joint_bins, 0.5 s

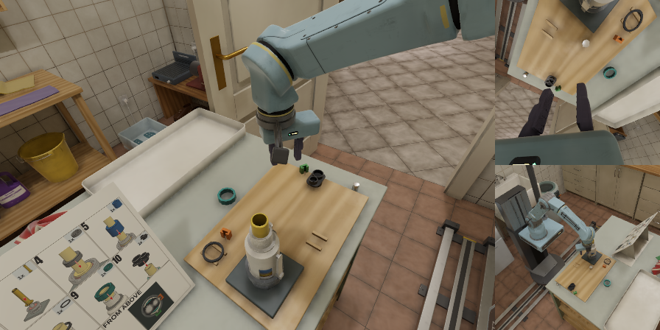R joints 4 35 4 82 -23 75 19, 628 -21 255, -1 0 -100, 64 76 0, 38. Torso joints 555. Camera 411 306 603, 50 -54 -68, -79 -61 -9

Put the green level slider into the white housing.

155 152 127 114 131 116 93 135 128
